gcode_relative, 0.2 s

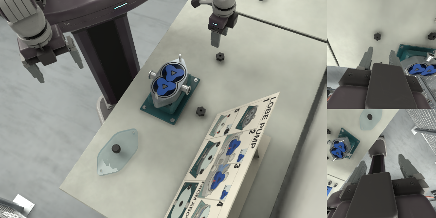R 317 -147 333, 0 0 -100, 0 -100 0, 94. L 260 356 142, 0 -1 -100, 59 -81 0, 49. Base. Camera 852 -23 943, -46 11 -88, 38 92 -8

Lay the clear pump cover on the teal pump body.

T2 G91 G1 X-3.1 Y8.8 Z-23.0 A0.1 B0.1 C1.8 S49.2
